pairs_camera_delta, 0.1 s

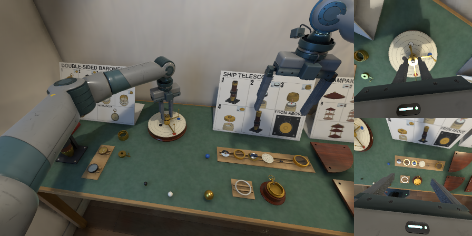R 325 -31 513, 0 74 67, 99 11 -13, 128. L -52 -10 827, 0 74 67, 89 -30 34, 33. Base. Head 10 42. Camera 627, 0 -74 -67

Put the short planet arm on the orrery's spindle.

R: position x=+0 y=+0 z=+0 | L: position x=+0 y=+6 z=+5 rotation rx=+0.1 ry=+0.0 rz=-0.1 grip=-33 | base forward=+0 left=+0 turn_left=+0.0 | head pan=-0.1 tilt=+0.0
